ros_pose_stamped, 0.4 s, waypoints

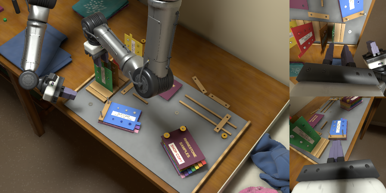R 304 26 949, -63 68 -37, 74 68 0, 0. L 151 11 1031, 3 11 -99, 99 9 4, 24. Base. Camera 651 893 2185, -37 -45 -81, -78 63 0
right_pose: {position: {x: 0.3041, y: 0.0258, z: 0.9493}, orientation: {x: -0.334, y: -0.759, z: -0.225, w: 0.513}}
right_gripper: {position: 0.0000}
left_pose: {position: {x: 0.1514, y: 0.0114, z: 1.0308}, orientation: {x: -0.672, y: -0.738, z: -0.052, w: 0.026}}
left_gripper: {position: 0.0239}
base: {forward: 0.0000, left: 0.0000, turn_left: 0.000}

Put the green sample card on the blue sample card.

right_pose: {position: {x: 0.3042, y: 0.0262, z: 0.9493}, orientation: {x: -0.334, y: -0.758, z: -0.225, w: 0.513}}
left_pose: {position: {x: 0.1357, y: -0.0163, z: 1.0395}, orientation: {x: -0.632, y: -0.772, z: -0.058, w: 0.031}}
base: {forward: 0.0000, left: 0.0001, turn_left: 0.000}
